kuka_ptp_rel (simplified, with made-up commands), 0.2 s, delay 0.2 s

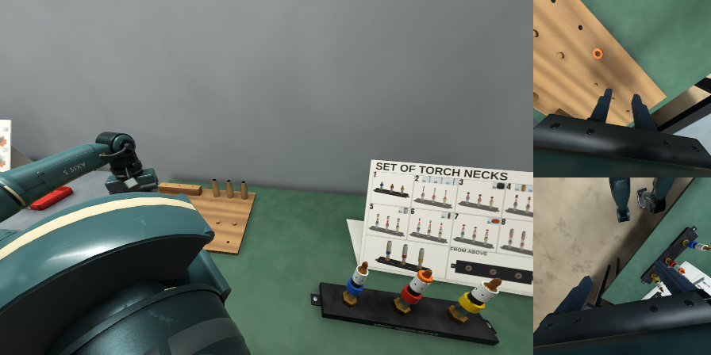R joints 114 48 -67 118 -53 115 -98, 300 -185 341, 0 0 -100, 0 100 0, 110. L joints 93 136 -90 102 -92 92 -140, 78 642 105, 0 0 -100, -96 27 0, 35. Torso joints 377. Base. Head 50 32. Camera 87 68 487, 55 65 -53, 77 -64 0

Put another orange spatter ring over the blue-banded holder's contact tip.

R: PTP_REL {A1 0.12, A2 -0.07, A3 0.04, A4 -0.12, A5 0.10, A6 0.09, A7 0.02}
L: PTP_REL {A1 0.57, A2 -1.04, A3 -2.48, A4 -5.17, A5 -0.28, A6 -2.60, A7 -1.98}
SET_torso({t1 -0.9})
